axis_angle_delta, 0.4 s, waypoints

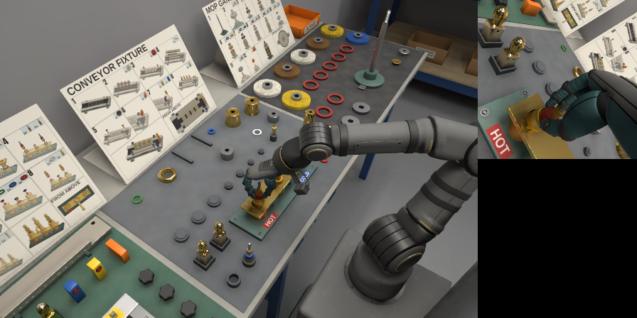R 368 74 95, 1 -1 -100, 93 36 1, 13, tips 13 26 104, 20 51 105, 5 52 105. Base. Camera 85 541 779, 41 -56 -72, -81 -59 -1

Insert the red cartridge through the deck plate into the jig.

position: 0.0 0.0 -0.3; gripper: 1.7; thumb: 0.0 -0.3 0.0; index: 0.0 0.2 0.0; middle: 0.0 0.2 0.0
base: 0.0 0.0 0.0
